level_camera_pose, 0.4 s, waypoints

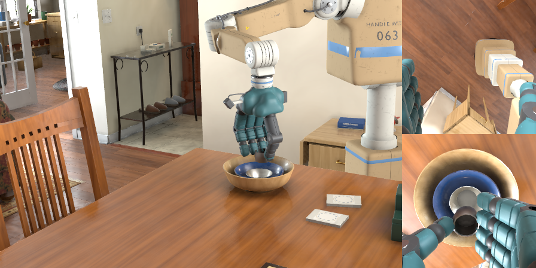R 154 530 1581, 1 100 2, -41 -2 91, 33, tips 0 -37 179, 43 22 183, 14 23 183, -14 22 183, -43 22 183. L 1015 207 1857, 1 100 0, -98 1 -22, 156, tips 0 97 180, 43 -93 183, 14 -93 183, -14 -93 183, -43 -93 183. Camera 641, -1 29 96, 100 4 0
R538633645501600502459498591033t500500500i500500500m500500500r500500500l500500500 L754552714501600500402501478156t500500500i500500500m500500500r500500500l500500500

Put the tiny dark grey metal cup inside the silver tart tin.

R536637644499600502461498592018t500518495i500492497m500492497r500491497l500492497
